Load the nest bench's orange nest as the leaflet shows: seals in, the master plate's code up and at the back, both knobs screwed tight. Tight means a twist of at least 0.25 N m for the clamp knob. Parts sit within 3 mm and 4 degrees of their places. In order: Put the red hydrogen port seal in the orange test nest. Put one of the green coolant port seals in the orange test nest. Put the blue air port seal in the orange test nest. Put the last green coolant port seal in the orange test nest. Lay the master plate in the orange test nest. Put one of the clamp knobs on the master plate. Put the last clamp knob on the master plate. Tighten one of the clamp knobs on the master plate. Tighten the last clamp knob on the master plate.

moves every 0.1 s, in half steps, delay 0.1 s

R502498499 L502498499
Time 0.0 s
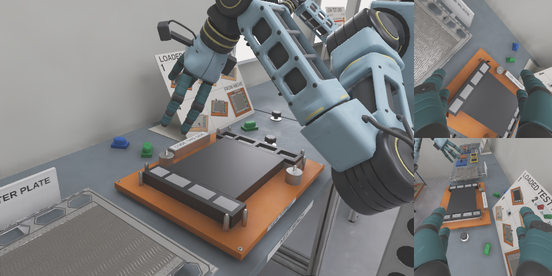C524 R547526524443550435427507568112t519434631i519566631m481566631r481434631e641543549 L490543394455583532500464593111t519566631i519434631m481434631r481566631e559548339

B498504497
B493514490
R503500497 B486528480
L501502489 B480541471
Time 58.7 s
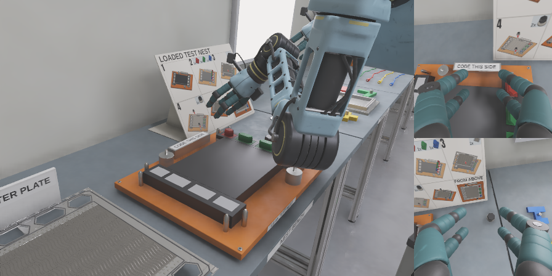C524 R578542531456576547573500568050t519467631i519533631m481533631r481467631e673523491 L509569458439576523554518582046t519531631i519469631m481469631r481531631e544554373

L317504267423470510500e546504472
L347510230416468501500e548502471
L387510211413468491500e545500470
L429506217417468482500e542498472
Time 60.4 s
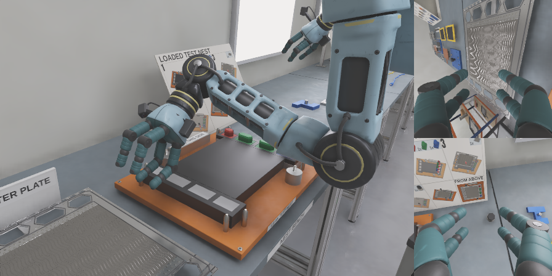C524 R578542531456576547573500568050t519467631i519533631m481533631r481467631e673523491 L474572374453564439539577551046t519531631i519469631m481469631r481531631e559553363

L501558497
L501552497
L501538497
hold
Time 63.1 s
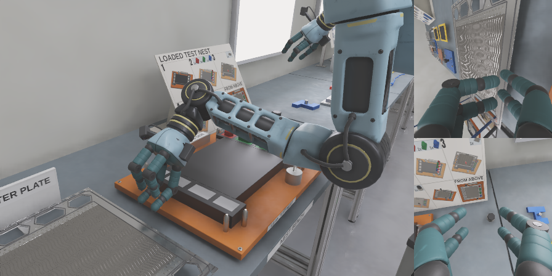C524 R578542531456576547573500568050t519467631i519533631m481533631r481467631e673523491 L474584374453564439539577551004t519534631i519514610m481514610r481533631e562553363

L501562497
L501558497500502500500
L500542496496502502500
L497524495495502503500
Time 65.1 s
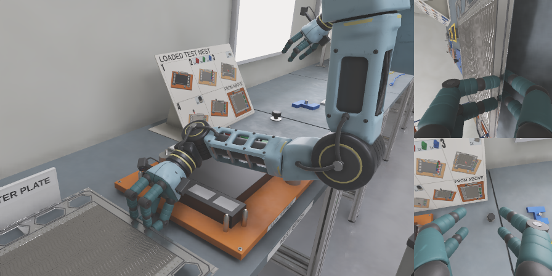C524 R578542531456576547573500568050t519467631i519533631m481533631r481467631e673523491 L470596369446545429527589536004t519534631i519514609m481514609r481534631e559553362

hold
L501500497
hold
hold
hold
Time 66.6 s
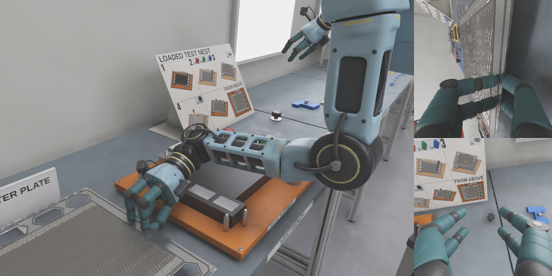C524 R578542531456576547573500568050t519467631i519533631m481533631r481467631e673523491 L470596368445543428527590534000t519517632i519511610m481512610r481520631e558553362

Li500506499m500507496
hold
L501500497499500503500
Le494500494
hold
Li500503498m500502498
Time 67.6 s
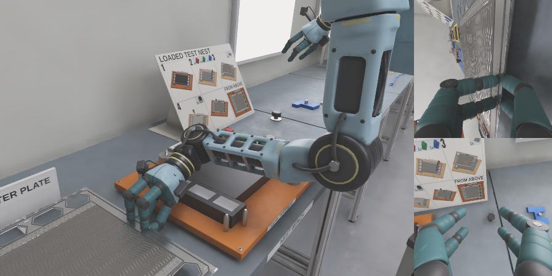C524 R578542531456576547573500568050t519467631i519533631m481533631r481467631e673523491 L469596368445542428526591533000t519518633i519512610m481512610r481520631e557553361

Li500507496
hold
L504498498
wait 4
L502480499
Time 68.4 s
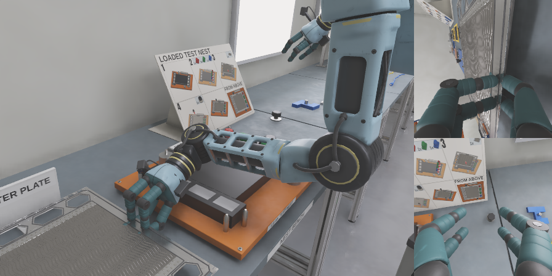C524 R578542531456576547573500568050t519467631i519533631m481533631r481467631e673523491 L470596368445542428526591533000t519518633i519512610m481512610r481520631e558553361

L505460497500502500500
L519434485500512500500
L536418474498522501500
L560414472499534503500
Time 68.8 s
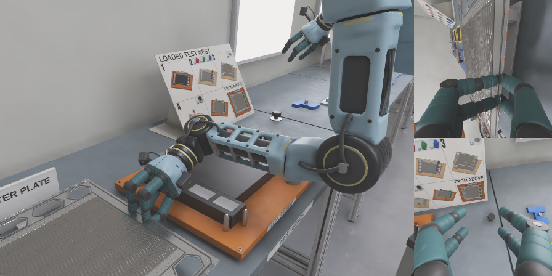C524 R577542531456576547573500568050t519467631i519533631m481533631r481467631e673523491 L471589367443543430528590533000t519518633i519512611m481512610r481520631e560553359

L577426483499540503500
L592452506498544501500e581436403
L598476528496546502500
L601492543496546502500
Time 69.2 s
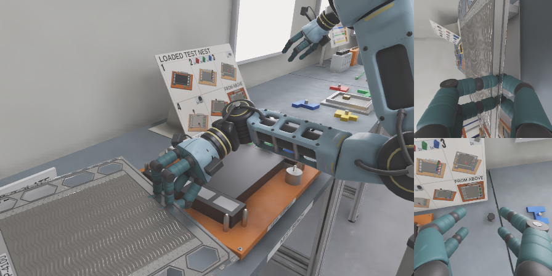C524 R578542531456576547573500568050t519467631i519533631m481533631r481467631e673523491 L483578366428543446535590526000t519518633i519512611m481512610r481520631e574545343

L602498549496546502500
L600500550498546501500
L598502549499546503500
L593502549501546502500e503444443
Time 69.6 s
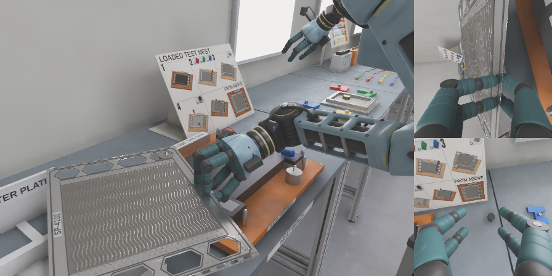C524 R578542531456576547573500568050t519467631i519533631m481533631r481467631e673523491 L500577375416542466540591515000t519518633i519512611m481513610r481520631e583533331

L590502548501546502500
L584502550500548500500e475462450
L580502550498548501500e451478452
L574502551498548501500e425494455
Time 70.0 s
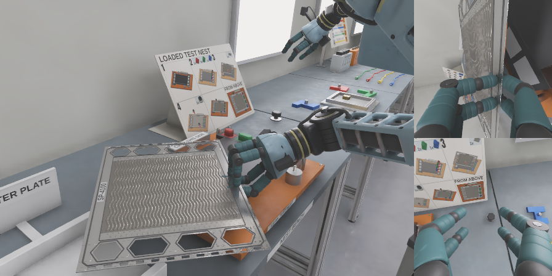C524 R578542531456576547573500568050t519467631i519533631m481533631r481467631e673523491 L514577383410542489542591505000t519518633i519512611m481513610r481520631e583525323

L568502554499548503500e409506463
L563502552501548502500e404514475
L559502554501548502500e403520485
L553502555500546500500e402524497
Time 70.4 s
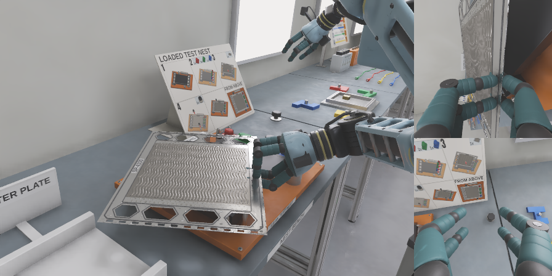C524 R578542531456576547573500568050t519467631i519533631m481533631r481467631e673523491 L526577393410542514541591493000t519518633i519512611m481513610r481520631e570524316

L550500557498546501500e418524504
L544500560499548503500
L543502561499548503500
L538504561501546502500
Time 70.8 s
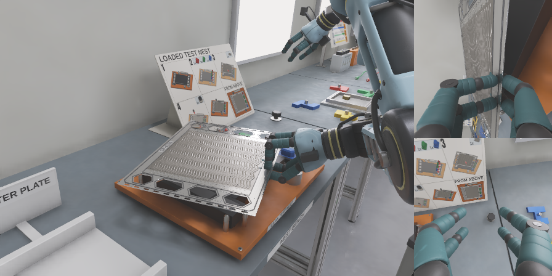C524 R578542531456576547573500568050t519467631i519533631m481533631r481467631e673523491 L534577403417542536538591482000t519518633i519511611m481513610r481520631e557528316

L535508556501542502500
L526520543500534500500
L514532526500522500500
L507528512500512500500
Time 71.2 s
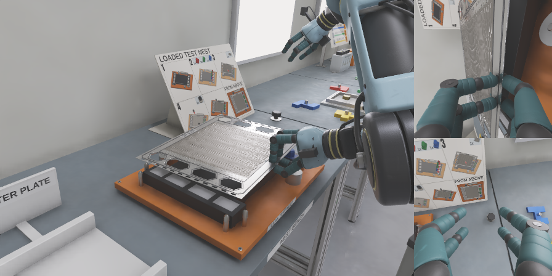C524 R578542531456576547573500568050t519467631i519533631m481533631r481467631e673523491 L540579413427542553533591474000t519518633i519512611m481513610r481520631e552530317

hold
L502506499
hold
hold
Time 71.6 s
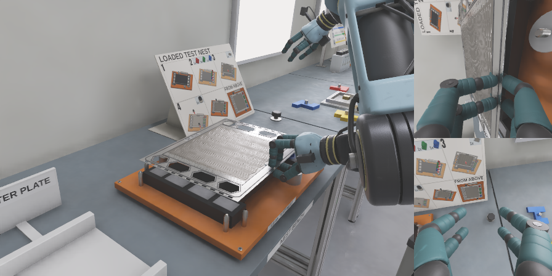C524 R578542531456576547573500568050t519467631i519533631m481533631r481467631e673523491 L540582414428542555533591473000t519518633i519512611m481513610r481520631e551531318

hold
L501508497502502504500
L501516497503502505500
L498522496504502507500
L498520496
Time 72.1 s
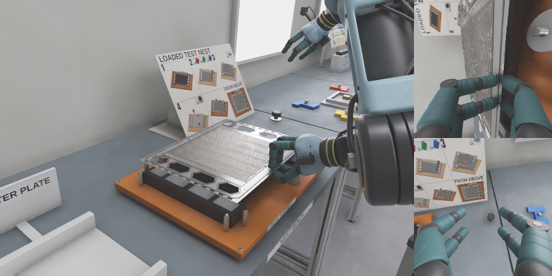C524 R578542531456576547573500568050t519467631i519533631m481533631r481467631e673523491 L540584414428541556531591473000t519518633i519512611m481513610r481520631e551531318

L498514496
L501506497501500502500
hold
hold
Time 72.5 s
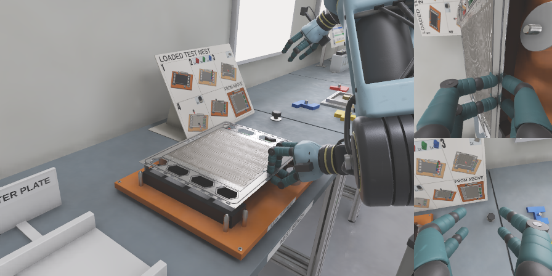C524 R578542531456576547573500568050t519467631i519533631m481533631r481467631e673523491 L540586414428540557530592474000t519518633i519511611m481513610r481520631e551532319

hold
L501502497
L501506497
L502510499499500503500
L502512499
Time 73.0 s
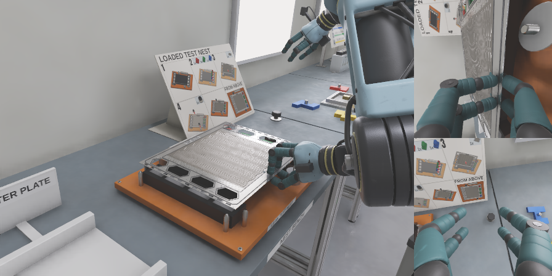C524 R578542531456576547573500568050t519467631i519533631m481533631r481467631e673523491 L540587414428540557529592474000t519518633i519511611m481513610r481520631e551533319

L502512499
L501512497
L499512498
L499512498
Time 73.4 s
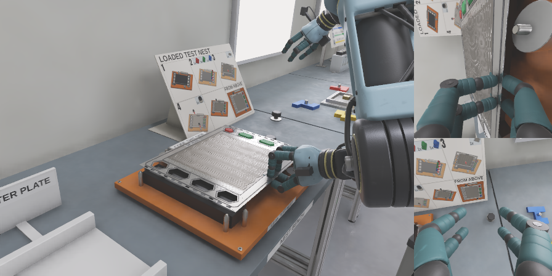C524 R578542531456576547573500568050t519467631i519533631m481533631r481467631e673523491 L540589414427539557529592473000t519518633i519512611m481513610r481520631e551534320

L499512498
L501512497
L501512497
L501512497
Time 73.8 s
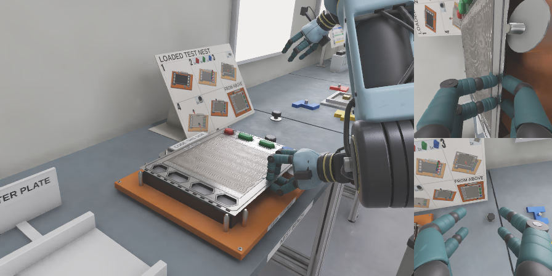C524 R578542531456576547573500568050t519467631i519533631m481533631r481467631e673523491 L540591414427539557529592473000t519518633i519512611m481513610r481520631e551534321

L501510497
hold
Li500505497m500503498
L499498498i500507496m500504497
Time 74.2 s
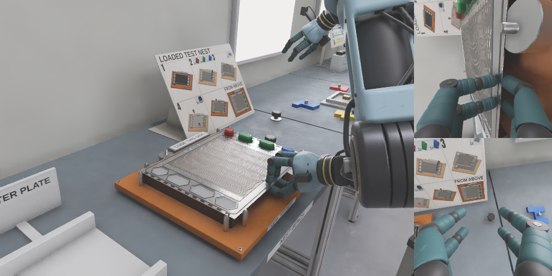C524 R578542531456576547573500568050t519467631i519533631m481533631r481467631e673523491 L540592413427539557529592473000t519518633i519511611m481512610r481520631e551535321

Li500506497m500506496
hold
Li500506498
Lm500507496
L502500499
Lt500490497i500502499m500501499r500493498
L502498499t500499500i500500499m500500499r500499500
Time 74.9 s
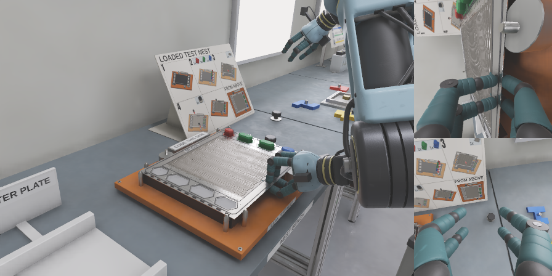C524 R578542531456576547573500568050t519467631i519533631m481533631r481467631e673523491 L540592413427539556529592473000t519518633i519511611m481513611r481521631e551535321

L502498499502500499500t500502500i500498501m500498501r500502500
L499498498t500504499i500496501m500496501r500504499
L504500495t500510499i500486509m500486509r500509500
L516500487498498496500t500515498i500472515m500471516r500515500
L527500478499498494500t500511498i500472514m500470515r500510500
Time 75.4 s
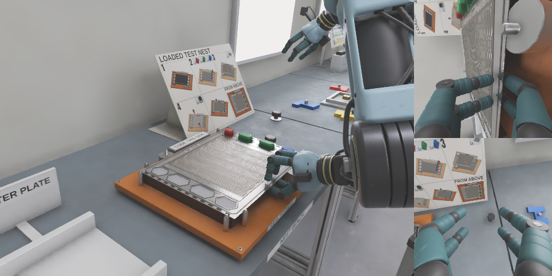C524 R578542531456576547573500568050t519467631i519533631m481533631r481467631e673523491 L540592413428539557529592473006t519526632i519503616m481505615r481527631e551534321

L532500475498498492500t500504499i500474511m500473511r500503500
L534492475500498491500t500499500i500482506m500482506r500498500
L532476475498498492500t500498500i500488504m500488504r500497500
L530452476499498494500
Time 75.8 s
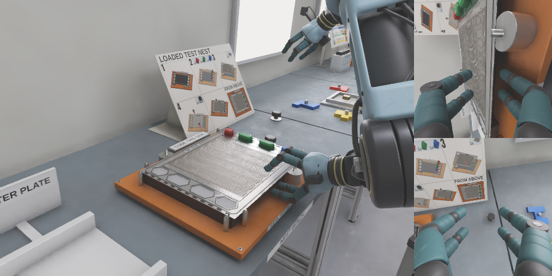C524 R578542531456576547573500568050t519467631i519533631m481533631r481467631e673523491 L545592410429543555534590473042t519532631i519474629m481475629r481533631e553533320

L531426478m500496501
L540420485502498495500
L557438500503498489500i500499500e517490493
L560462526505498479500e518514513
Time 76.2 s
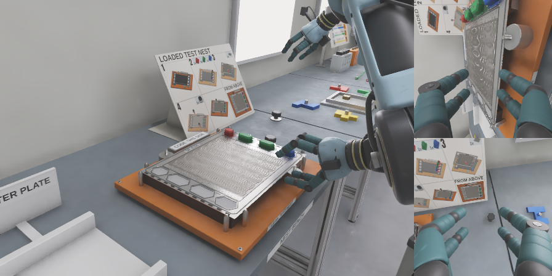C524 R578542531456576547573500568050t519467631i519533631m481533631r481467631e673523491 L551581406430546555537589472045t519532631i519470631m481470631r481531631e554528315

L542484564506498469500e521534530
L519492592506498460500
L502496611507498455500
L497496616506498453500
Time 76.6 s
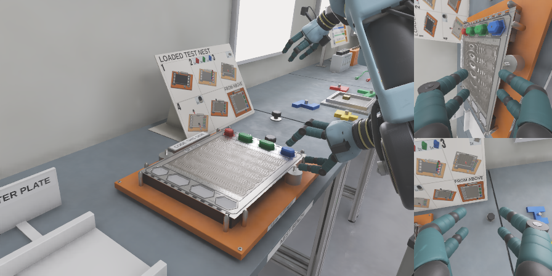C524 R578542531456576547573500568050t519467631i519533631m481533631r481467631e673523491 L558578417438557555553581475046t519531631i519469631m481470631r481531631e558531319

L496496617508498452500
L496494617508500452500
L497494616510500451500e522554586
L497494616510500451500
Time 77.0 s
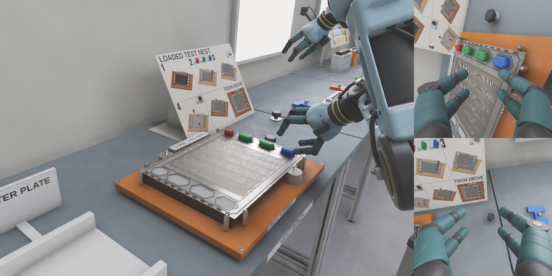C524 R578542531456576547573500568050t519467631i519533631m481533631r481467631e673523491 L558578436454569556573565479046t519531631i519469631m481469631r481531631e565540329

L496496617508498452500
L495496615508498452500
L495496615508498452500
L496496614510498451500
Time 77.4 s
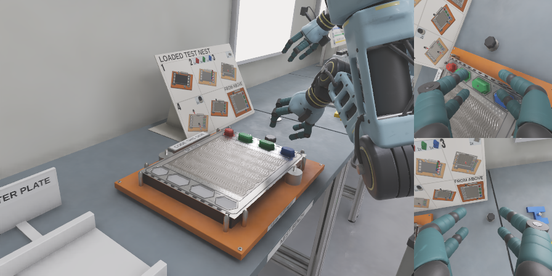C524 R578542531456576547573500568050t519467631i519533631m481533631r481467631e673523491 L558578456473577558588544483046t519531631i519469631m481469631r481531631e569548346

L496496614510498451500
L496500614510498451500e475518612
L495508615508498452500e455514609
L493528604508500457500e442510594
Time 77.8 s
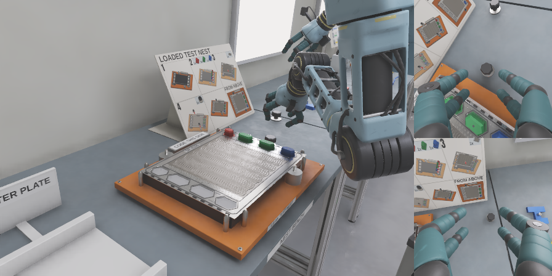C524 R578542531456576547573500568050t519467631i519533631m481533631r481467631e673523491 L558578475493579561597520486046t519531631i519469631m481469631r481531631e569552365

L494554581506500465500e440506565
L495570553504500475500e452504538
L496570525e468502517
L496554509e485500506
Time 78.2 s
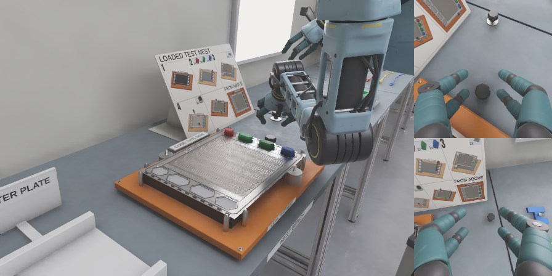C524 R578542531456576547573500568050t519467631i519533631m481533631r481467631e673523491 L558587489507577563599502486046t519531631i519469631m481469631r481531631e560553377

L497532499e493500499
L499516498502498499500e497500499
L499504498
hold
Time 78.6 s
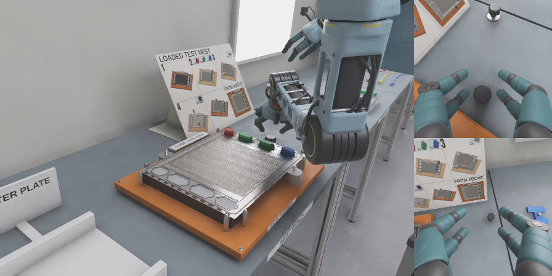C524 R578542531456576547573500568050t519467631i519533631m481533631r481467631e673523491 L558592490508576564599500487046t519531631i519469631m481469631r481531631e558553378

hold
L498516496t500501500i500499500m500499500r500501500
L498534496
L498544496
L498540496m500499500
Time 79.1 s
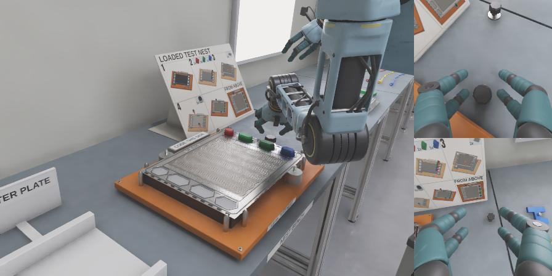C524 R578542531456576547573500568050t519467631i519533631m481533631r481467631e673523491 L558595490508576564599500487047t519532631i519469631m481469631r481532631e558553378

hold
L500512496
hold
L501500497
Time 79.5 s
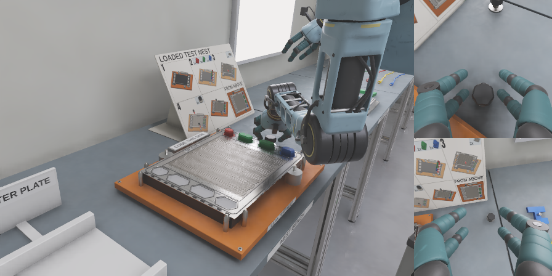C524 R578542531456576547573500568050t519467631i519533631m481533631r481467631e673523491 L557600490508576564599500487047t519532631i519469631m481468631r481532631e558553378

hold
hold
L499500498t500488500i500511500m500512500r500488500
hold
Lt500488500i500512500m500512500r500488500
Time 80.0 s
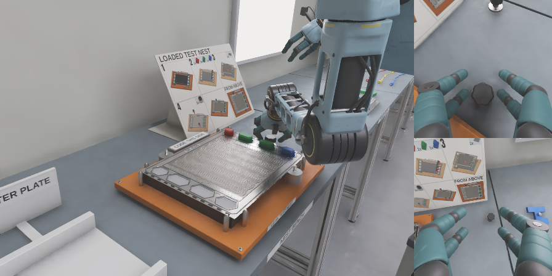C524 R578542531456576547573500568050t519467631i519533631m481533631r481467631e673523491 L558600490508576564599500487043t519530631i519470631m481470631r481530631e558553378

Lt500499499i500504499m500505499r500495499
L501496497t500496498i500509497m500513496r500487496
L499494498t500491496i500516493m500522492r500478492
L499478498t500489496i500517493m500524491r500476491
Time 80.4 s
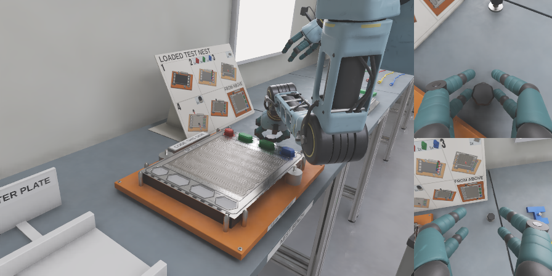C524 R578542531456576547573500568050t519467631i519533631m481533631r481467631e673523491 L557600490508576564599500487022t519520630i519481630m481475632r481525632e558553378

L499458498t500493497
L501430497t500498499i500504498m500523491r500477491
L500408496
L486394487
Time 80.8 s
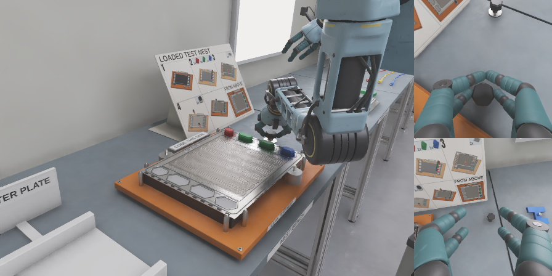C524 R578542531456576547573500568050t519467631i519533631m481533631r481467631e673523491 L557595490508576564599500487000t519510626i519496624m481476631r481524631e559553378

L466394475
L436418458
L411448442e453506469
L394476432
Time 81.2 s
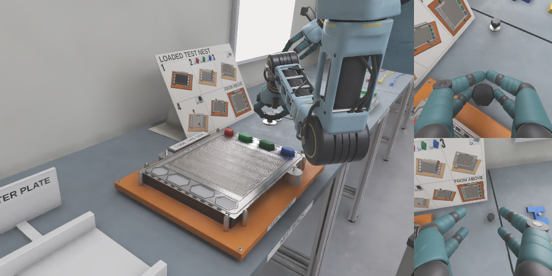C524 R578542531456576547573500568050t519467631i519533631m481533631r481467631e673523491 L553578487508576564599500487000t519511626i519496624m481476631r481524631e558553377

L387490427
L386496426
L386498426
L386500426
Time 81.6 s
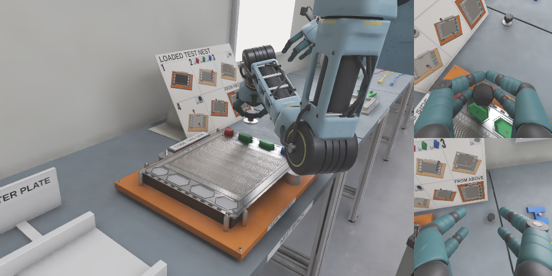C524 R578542531456576547573500569050t519467631i519533631m481533631r481467631e673523491 L535575476508576564599500487000t519511626i519496624m481476631r481524631e549554369

L384500427
L384498427
L384498427
L387500427
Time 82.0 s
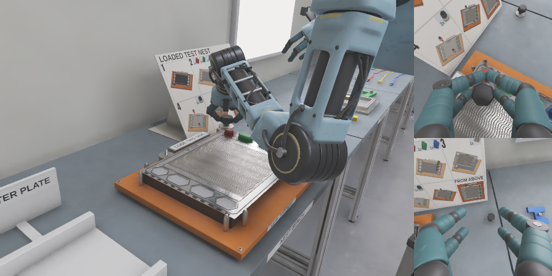C524 R578542531456576547573500569050t519467631i519533631m481533631r481467631e674523491 L516575464509576564599500487000t519511626i519496624m481476631r481524631e541553360

L387500427
L389500426
L390498428
L396500431
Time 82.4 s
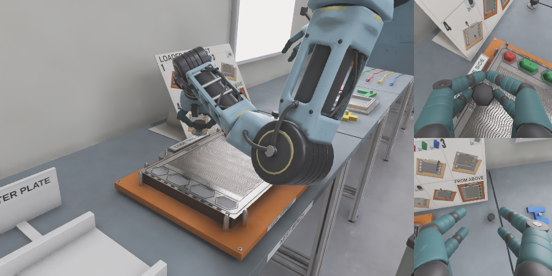C524 R578542531456576547573500569050t519467631i519533631m481533631r481467631e674523491 L497575452509576564599500487000t519511626i519496624m481476631r481524631e533550354

L407504439
L432516455
L457526471
L481524486
